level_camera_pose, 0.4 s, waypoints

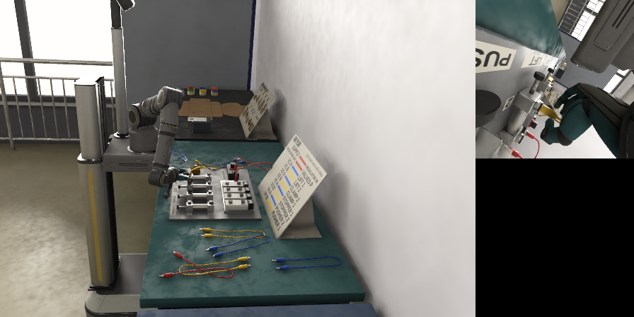R -160 757 1572, 85 33 41, -42 -5 90, 13, tips 14 21 91, 14 57 92, 5 36 62. Base. Camera 832, 2 39 92, 100 -6 0
R460689643585533541458495590013t500500500i500500500m500500500 B500500500

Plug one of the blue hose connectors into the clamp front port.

R453676640586540532467495594013t500499500
